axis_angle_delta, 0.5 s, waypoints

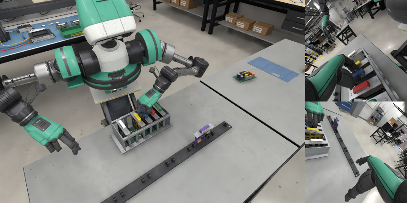R 429 -301 226, 1 0 -100, 72 70 1, 96, tips 15 -12 123, 24 105 124, 6 106 125, -9 40 66, -21 39 60. L 322 51 122, 3 -14 -99, -15 98 -15, 8, tips 13 -36 123, 22 -58 125, 3 -58 125, -10 -43 56, -22 -42 51. Camera 911 -172 773, -67 31 -68, 43 90 -2

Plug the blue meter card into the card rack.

right position: 0.0 0.1 0.0; rotation: 0.08 -0.10 0.99 0.2; thumb: 0.0 0.1 0.1; index: 0.0 0.0 0.0; middle: 0.0 0.0 0.0; ring: 0.0 0.0 0.0; little: 0.0 0.0 0.0
left position: 0.0 0.0 0.2; rotation: 0.87 0.45 0.19 0.7; gripper: 0.0; thumb: 0.6 -3.4 -1.7; index: -0.2 1.9 -0.8; middle: 0.2 1.7 -0.9; ring: 0.0 0.0 0.0; little: 0.0 0.0 0.0
